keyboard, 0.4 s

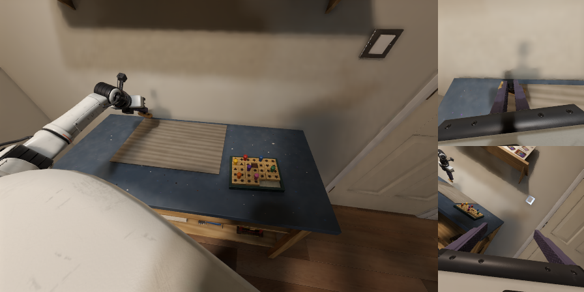R 467 282 -90, -5 7 100, 91 -40 8, 128. L -387 429 680, -3 70 72, 100 0 4, 16. Base. Head 33 46. Camera 525, 0 71 70, 100 0 0

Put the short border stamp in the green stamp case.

L> d31 r2 s20 e9 x15
